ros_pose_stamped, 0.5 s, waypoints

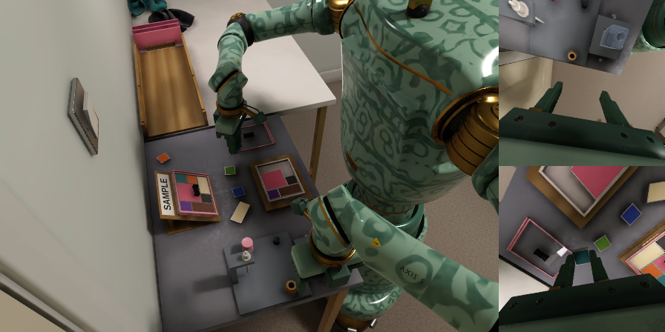R 438 -147 65, 0 0 -100, 56 83 0, 28. L 381 300 132, 0 0 -100, -100 1 0, 70. Base. Camera 547 514 746, -14 -64 -76, -96 27 -5
right_pose: {position: {x: 0.4376, y: -0.1472, z: 0.0654}, orientation: {x: 0.294, y: 0.956, z: 0.000, w: 0.001}}
right_gripper: {position: 0.0282}
left_pose: {position: {x: 0.3810, y: 0.3003, z: 0.1321}, orientation: {x: -0.705, y: 0.709, z: 0.000, w: 0.001}}
left_gripper: {position: 0.0701}
base: {forward: 0.0000, left: 0.0000, turn_left: 0.000}

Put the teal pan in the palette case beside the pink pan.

right_pose: {position: {x: 0.3997, y: -0.1072, z: 0.0655}, orientation: {x: 0.551, y: 0.834, z: -0.002, w: -0.001}}
right_gripper: {position: 0.0200}
left_pose: {position: {x: 0.3810, y: 0.3004, z: 0.1320}, orientation: {x: -0.705, y: 0.709, z: 0.000, w: 0.001}}
